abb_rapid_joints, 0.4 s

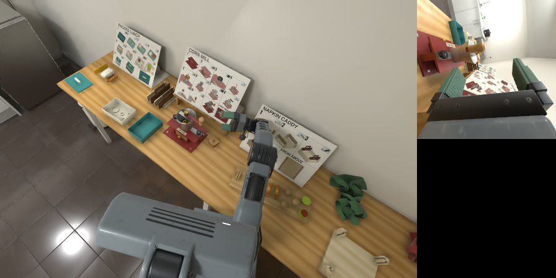R joints 4 62 67 84 97 -39, 619 151 241, -10 100 0, 0 0 100, 94. Torso joints 595. Base. Camera -52 133 1121, 52 7 -85, 22 -97 5
MoveAbsJ [3.6,62.2,66.7,84.4,97.1,-39.2], vmax, fine, tool0;
g_MoveTo 94.0;
Set_torso [595.3];
Set_base [0.0,0.0,0.0];

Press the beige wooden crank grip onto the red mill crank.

Stop;
